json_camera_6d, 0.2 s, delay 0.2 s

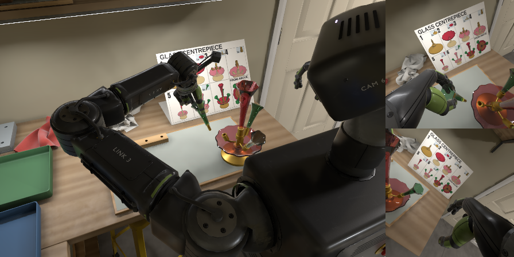R 388 -129 869, 0 77 64, -46 -56 68, 66, tips 15 6 125, 24 87 126, 7 87 125, -10 40 66, -21 39 59. L 24 -67 862, 37 74 56, 33 46 -83, 19, tips 15 -28 124, 24 -63 125, 7 -62 125, -10 -43 55, -22 -42 51. Base. Camera 700, 0 -77 -63
{"right": {"position": [0.388, -0.129, 0.869], "rotation": [-0.886, 0.295, -0.356, -0.463, -0.563, 0.685], "gripper": 0.066, "thumb": [0.015, 0.006, 0.125], "index": [0.024, 0.087, 0.126], "middle": [0.007, 0.087, 0.125], "ring": [-0.010, 0.040, 0.066], "little": [-0.021, 0.039, 0.059]}, "left": {"position": [0.024, -0.067, 0.862], "rotation": [0.866, -0.494, 0.075, 0.331, 0.456, -0.826], "gripper": 0.019, "thumb": [0.015, -0.028, 0.124], "index": [0.024, -0.063, 0.125], "middle": [0.007, -0.062, 0.125], "ring": [-0.010, -0.043, 0.055], "little": [-0.022, -0.042, 0.051]}, "base": [0.000, 0.000, 0.000]}

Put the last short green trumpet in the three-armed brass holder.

{"right": {"position": [0.388, -0.129, 0.869], "rotation": [-0.886, 0.295, -0.357, -0.463, -0.563, 0.685], "gripper": 0.065, "thumb": [0.015, 0.007, 0.124], "index": [0.024, 0.087, 0.126], "middle": [0.007, 0.087, 0.125], "ring": [-0.010, 0.040, 0.065], "little": [-0.021, 0.039, 0.059]}, "left": {"position": [0.064, -0.059, 0.862], "rotation": [0.827, -0.558, 0.070, 0.353, 0.417, -0.838], "gripper": 0.004, "thumb": [0.016, -0.041, 0.121], "index": [0.023, -0.054, 0.122], "middle": [0.006, -0.054, 0.122], "ring": [-0.010, -0.044, 0.055], "little": [-0.021, -0.042, 0.051]}, "base": [0.000, 0.000, 0.000]}
